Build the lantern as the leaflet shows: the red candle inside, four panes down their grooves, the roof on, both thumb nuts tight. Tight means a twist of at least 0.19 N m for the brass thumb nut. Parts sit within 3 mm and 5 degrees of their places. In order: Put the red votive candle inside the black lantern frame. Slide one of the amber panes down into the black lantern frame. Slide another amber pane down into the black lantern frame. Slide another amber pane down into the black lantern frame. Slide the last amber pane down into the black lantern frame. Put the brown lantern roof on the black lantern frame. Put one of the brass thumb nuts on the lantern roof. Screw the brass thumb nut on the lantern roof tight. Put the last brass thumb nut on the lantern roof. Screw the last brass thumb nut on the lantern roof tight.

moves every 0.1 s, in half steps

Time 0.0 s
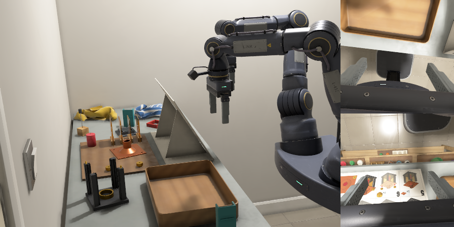C517 R552610679500600500523500403110e626553703 L535613589500600500477500597110e605549555

R502498498 L502498498
R502494498 L502494500
R504482500e500482500 L504482500e500482500
R504464500e500464500 L504466500e500464500
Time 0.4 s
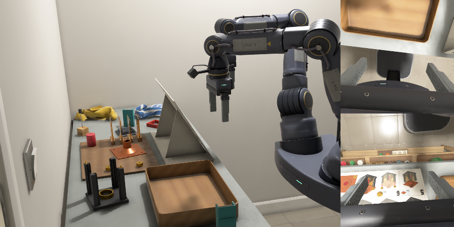C517 R552608679500600500523500403110e626552703 L535611589500600500477500597110e605548555

R504450500e500454500 L504450498e500452500
R502442498e498454500 L502442498e500454500
R502446498e498456500 L502446498e500456500
R502452498e500456498 L502452500e500456500
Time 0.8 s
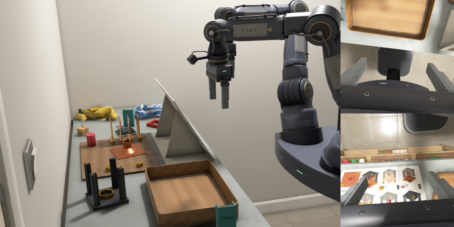C517 R552597679500600500523500403110e626543704 L535600589500600500477500597110e605539555

R504458500e500456498 L502458500e500456500
R504458500e500456500 L502458500e500458500
R502460498e500456500 L502462498e500456500
R502474498e500462500 L504474498e500462498
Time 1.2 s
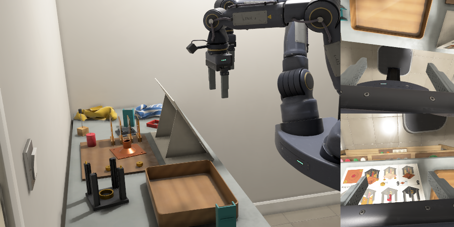C517 R552588679500600500523500403110e626534703 L535592589500600500477500597110e605529555

hold
hold
hold
hold
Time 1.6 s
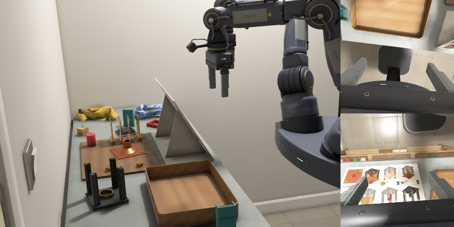C517 R552588679500600500523500403110e626531703 L535592589500600500477500597110e605527555

hold
B500499502
B498494509
B495487519
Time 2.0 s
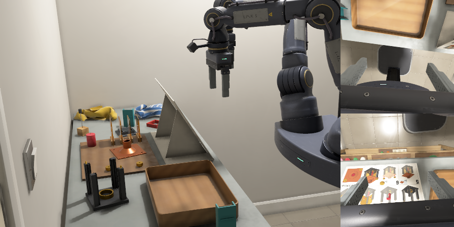C517 R551588678500600500525500403110e626531704 L536592588500600500475500597110e606527555

B493479530
B491472541
B489466551
B488460559
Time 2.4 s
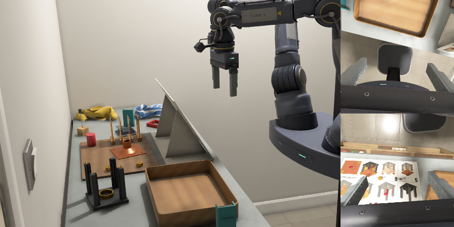C517 R545588679500600500536500407110e617531713 L541591588500600500463500593110e614527563

B486453568
B486450572
B485447578
B485445581
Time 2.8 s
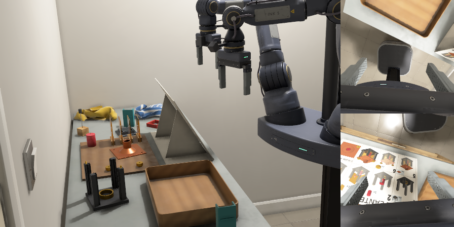C517 R533588679500600500555500417110e597531726 L549591589500600500444500583110e625527579

B484443583
B484443584
B484444583
B484445580
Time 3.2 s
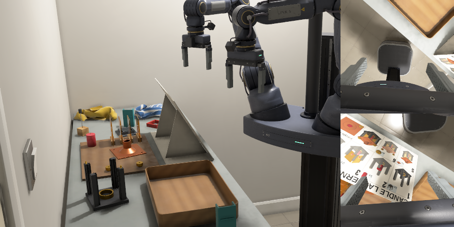C517 R521588675500600500574500432110e572531737 L558591592500600500426500567110e634527600

B485449574
B486453569
R503498499 B488459560
B489464553
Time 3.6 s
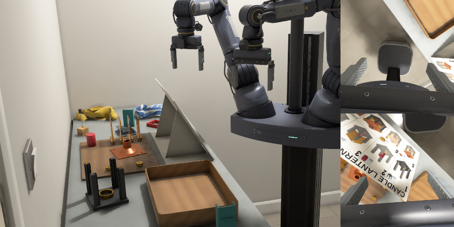C517 R513588671500600500585500448110e550531740 L564591596500600500415500552110e638527619

B491470544
B493478533
B495485522
B497492512
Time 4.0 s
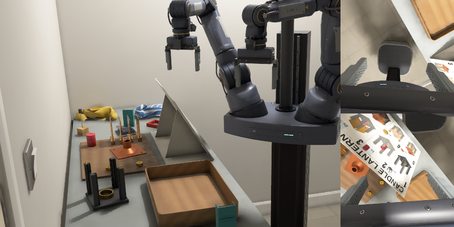C517 R509588668500600500590500455110e538531740 L567591597500600500410500544110e638527629

hold
L503498500
hold
hold
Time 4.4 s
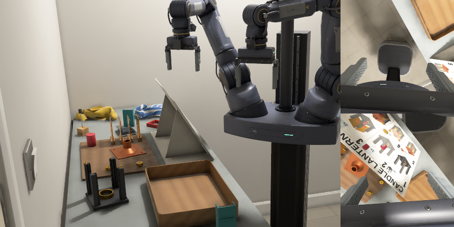C517 R509588667500600500590500456110e537531740 L567591597500600500410500544110e638527630

hold
hold
hold
R480502509500504500460
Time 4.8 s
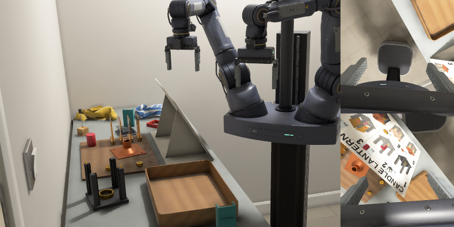C517 R508588668500600500590500455110e537531741 L567591597500600500410500544110e638527630

R452506515499508501460
R421508525497512503460
R399512534497518503500
R385514540494524503465
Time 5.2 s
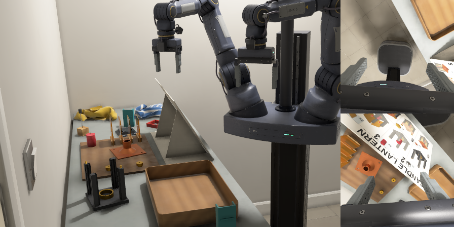C517 R491591673499600498584500446076e538529737 L567591597500600500410500544110e638527630

R379516540496528504500
R381518538494530506500
R381522535496534507500
R382526537496536507500
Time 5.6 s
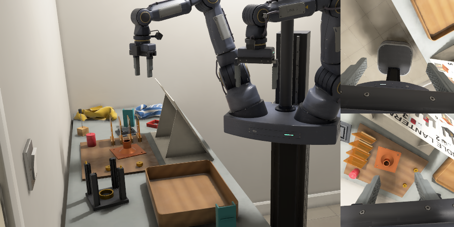C517 R465595680496600496570500429062e538524719 L567591597500600500410500544110e638527630

R381532538495536509500
R381538538495536509500
R383544538495536509500
R385556537497536509500
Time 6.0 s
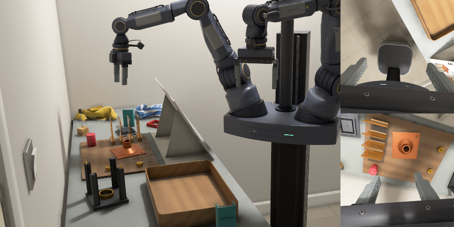C517 R441604688490599494550500413062e526529694 L567591597500600500410500544110e638527630

R393562534497534509500
R397572532497534509500e409578460
R403580529495534509500
R414588526496530507500
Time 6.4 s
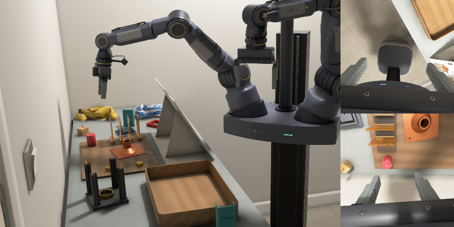C517 R419619694485599495528500404062e507545686 L567591597500600500410500544110e638527630

R424594524499526507500
R433598521499522507500
R441592518497518506500
R454572514
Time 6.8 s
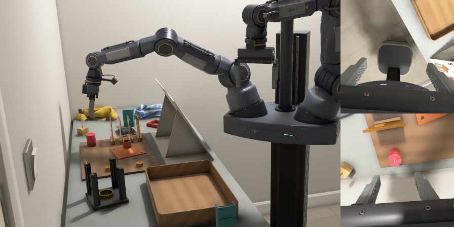C517 R405639699481598497514500401062e494562687 L567591597500600500410500544110e638527630

R469548509
R487522505
hold
hold
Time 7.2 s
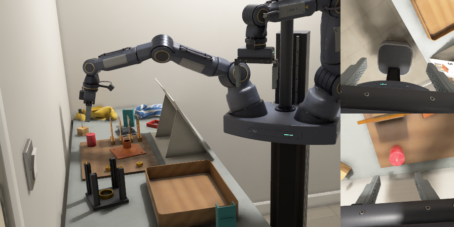C517 R402643700481598497514500401062e490569688 L567591597500600500410500544110e638527630

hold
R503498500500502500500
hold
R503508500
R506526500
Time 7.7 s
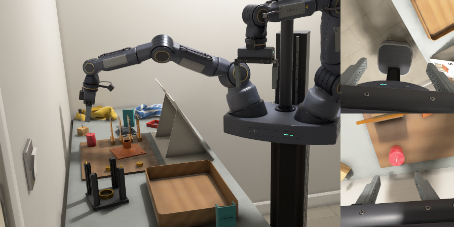C517 R402644699481598497513500401062e489569688 L567591597500600500410500544110e638527630

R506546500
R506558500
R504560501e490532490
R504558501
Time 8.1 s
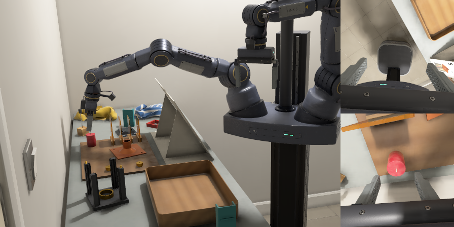C517 R403655699481598497513500401062e488574687 L567591597500600500410500544110e638527630

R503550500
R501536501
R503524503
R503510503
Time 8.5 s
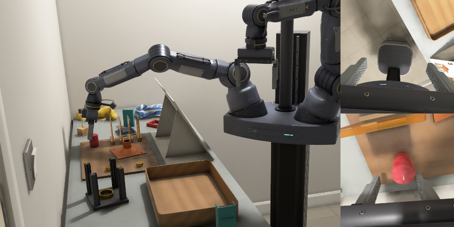C517 R403664699481598497513500401063e486578687 L567591597500600500410500544110e638527630

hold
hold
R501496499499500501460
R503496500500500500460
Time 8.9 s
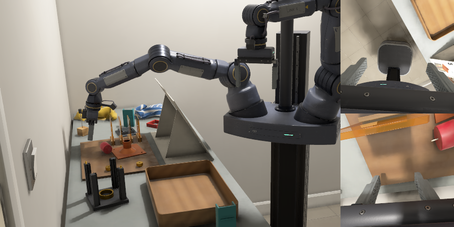C517 R403665699481598497513500401062e486578687 L567591597500600500410500544110e638527630

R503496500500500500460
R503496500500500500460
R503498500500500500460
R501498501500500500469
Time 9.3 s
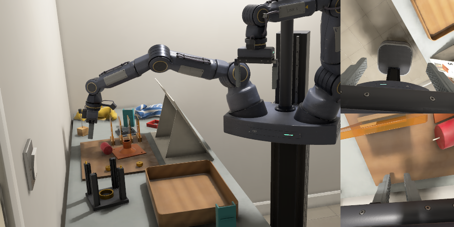C517 R403664699481598497513500401024e486578687 L567591597500600500410500544110e638527630

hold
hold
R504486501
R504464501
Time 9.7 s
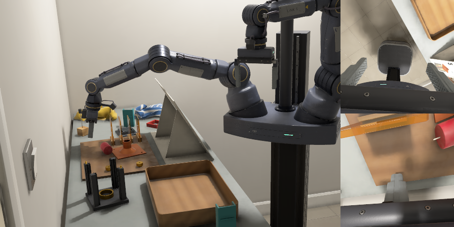C517 R403664699481598497513500401000e486578687 L567591597500600500410500544110e638527630

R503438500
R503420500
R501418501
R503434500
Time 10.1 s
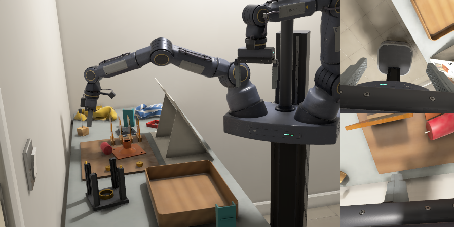C517 R403650699481598497513500401000e489571688 L567591597500600500410500544110e638527630

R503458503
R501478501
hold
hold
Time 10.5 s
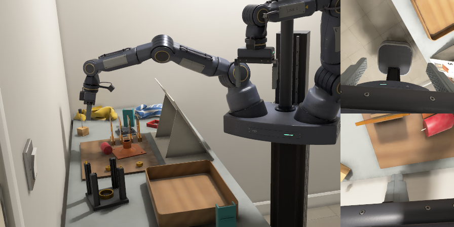C517 R403644699481598497513500401000e490569688 L567591597500600500410500544110e638527630

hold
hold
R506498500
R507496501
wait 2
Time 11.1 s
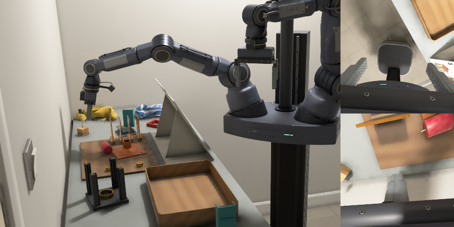C517 R403644699481598497513500401000e490568688 L567591597500600500410500544110e638527630

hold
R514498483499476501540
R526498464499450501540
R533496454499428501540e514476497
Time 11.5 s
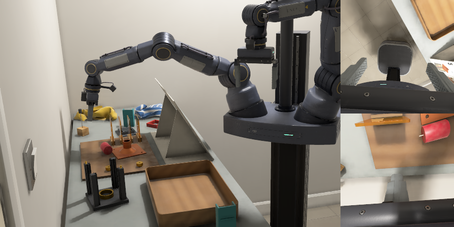C517 R405644696481598493529499404000e491565688 L567591597500600500410500544110e638527630

R533496454500418500540e509484503
R532498458499412499540e503492508
R532500461499412499540
R532504464497412500535
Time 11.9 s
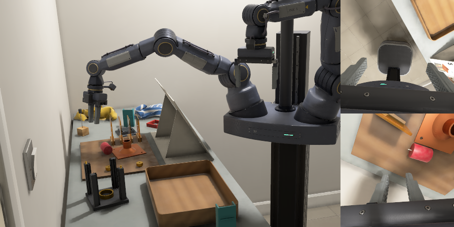C517 R412644687489598483579498438038e493563689 L567591597500600500410500544110e638527630

R530506465497412500500
R530512468499412499500
R530520471499412499500
R532534478499412499500
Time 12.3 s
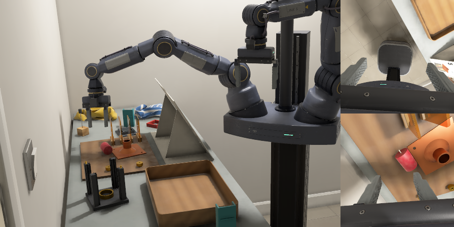C517 R417647680502598479600497497058e491565691 L567591597500600500410500544110e638527630

R529542484500416500500
R522544494500442500500
R514538500500468500500
R509522503500488500500
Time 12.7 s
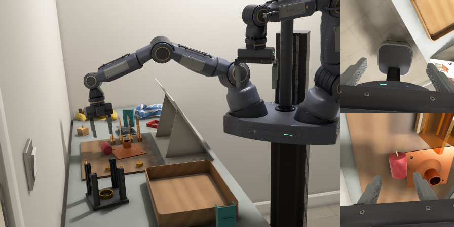C517 R422656678511598482592497540058e488570691 L567591597500600500410500544110e638527630

hold
hold
hold
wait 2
R501496501
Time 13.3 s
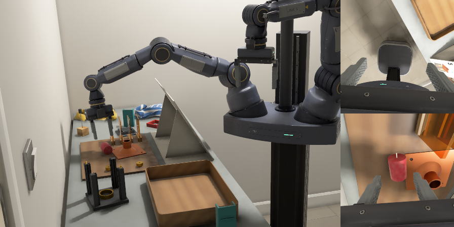C517 R422658678512598482591497541058e488571691 L567591597500600500410500544110e638527630

hold
hold
hold
R506518503
R509540505501500499500e493524490
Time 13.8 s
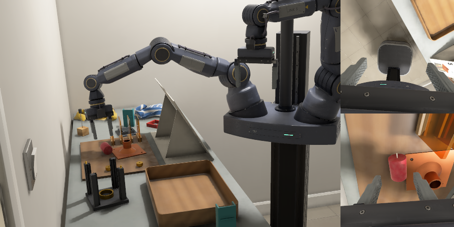C517 R422659678511598482591497541058e488571691 L567591597500600500410500544110e638527630

R509552505
R506548503
R504540501
R501530501
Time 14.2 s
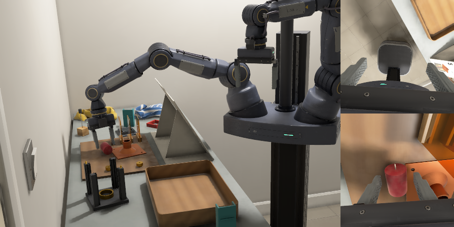C517 R423669678513598483591496541058e486577690 L567591597500600500410500544110e638527630

R501516501
hold
hold
R503496500501500501460
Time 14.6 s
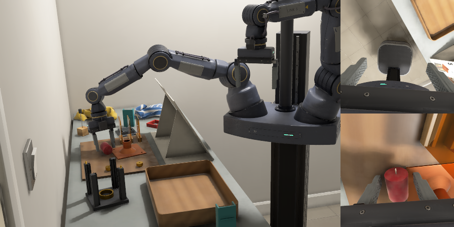C517 R423671679512598482591496541058e486578690 L567591597500600500410500544110e638527630

R503496500501500501460
R503498500500500500460
hold
R504498501500500500460
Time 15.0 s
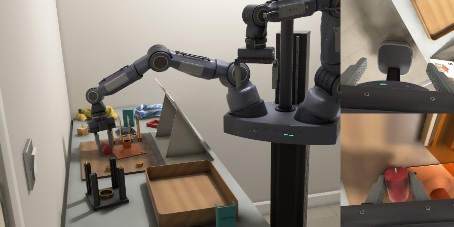C517 R423671678512598483591496541039e486578689 L567591597500600500410500544110e638527630

R503496500500500500490
R501494501500500500490
R501478501500500500490
R501456501
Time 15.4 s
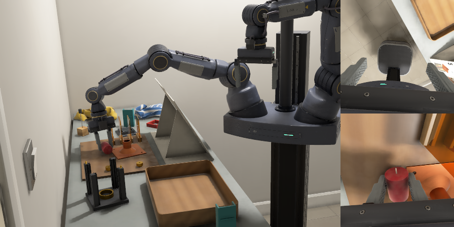C517 R423670679512598483591496541039e486577690 L567591597500600500410500544110e638527630

R503430500
R504416501
R503420500
R503442500
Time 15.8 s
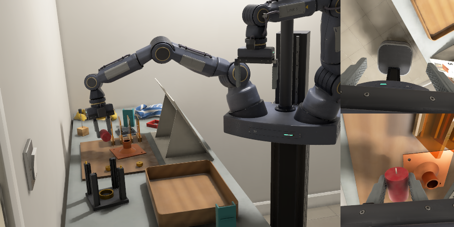C517 R423655679512598483591496541039e489569690 L567591597500600500410500544110e638527630

R503466500
hold
hold
hold
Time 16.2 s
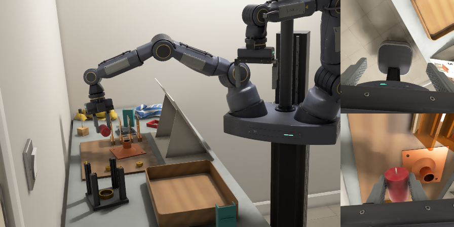C517 R423651678512598483591496541039e490568691 L567591597500600500410500544110e638527630

hold
B501500500
B506504501
B516511502
B528519503
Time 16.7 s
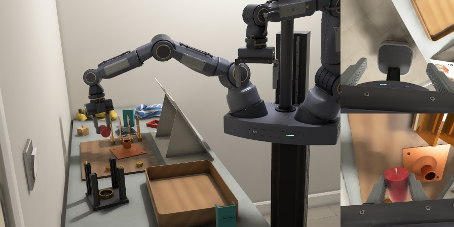C517 R423651675513598483591496542039e490568687 L567591595500600500410500544110e639527626

B539526504
B547532505
B552535505
B553535505
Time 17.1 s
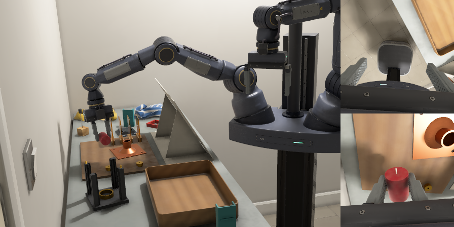C517 R426651654513598483590496543039e493567663 L571591575500600500410500543110e643527605

B551534506
B546531505
R504496504499500501500 B538526504
R503496506 B529519503
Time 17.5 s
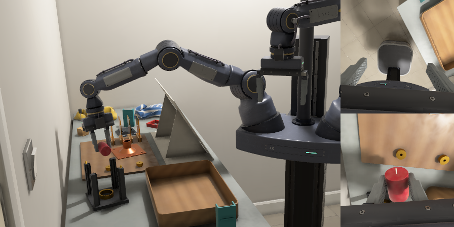C517 R430651624513598484590496544039e497567639 L577591547500600500409500542110e647527582

B516511502
hold
hold
hold
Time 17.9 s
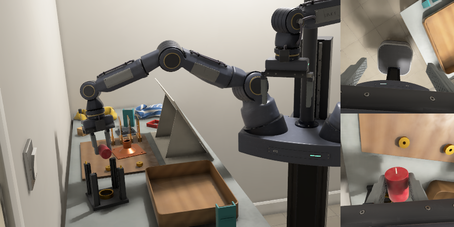C517 R431651619512598483590496544039e498567634 L578591543500600500409500541110e648527578

hold
hold
hold
hold
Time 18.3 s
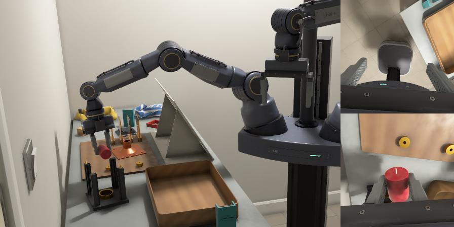C517 R431651619512598483590496544039e498567633 L578591543500600500409500541110e648527577

R523496495507500504500
R545494483517500509500
R570488474532500516500
R582486472546500522500
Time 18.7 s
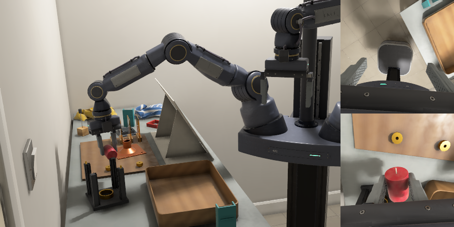C517 R439651616507600495590496544039e505558627 L578591543500600500409500541110e648527577

R588484473555500527500
R585484475559502529500
R579482478562502529500e606494377
R577482478563500530500e610520369
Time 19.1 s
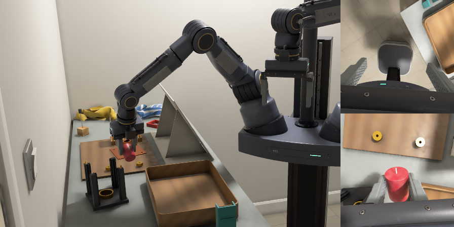C517 R456648611488593534591497542039e526549607 L578591543500600500409500541110e648527577

R578480477563500530500e616544372
R577482478562502529500
R579486475562502529500
R582492472563502530500
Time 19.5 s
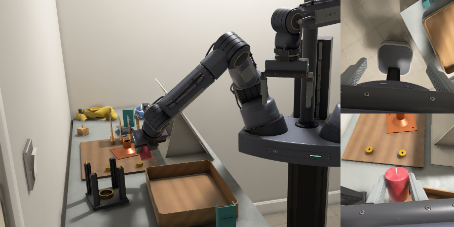C517 R471645606471566569591498540039e549560584 L578591543500600500409500541110e648527577

R585508470562500529500
R579526470555502525500
R560552478544502519500
R535570488530502513500e519616470
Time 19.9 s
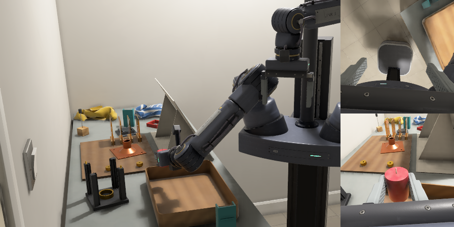C517 R487651600462528588592500540039e565584570 L578591543500600500409500541110e648527578

R517566497516500504500e502584484
R508552500e496554493
R504526501
R501508501
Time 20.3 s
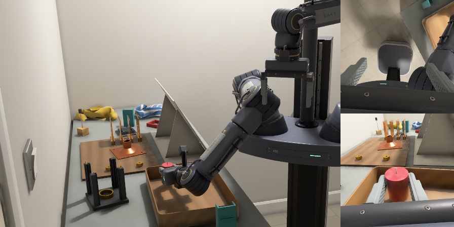C517 R489661599462521590592499539039e565596568 L578591543500600500409500541110e648527578

hold
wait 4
R500500503
hold
hold
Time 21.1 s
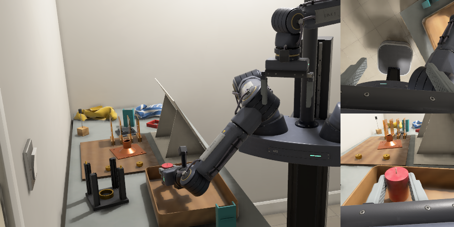C517 R489662599462521590592499540039e565596568 L578591543500600500409500541110e648527578

hold
R501508501500500503500
R501516501
R501520501
R501516501
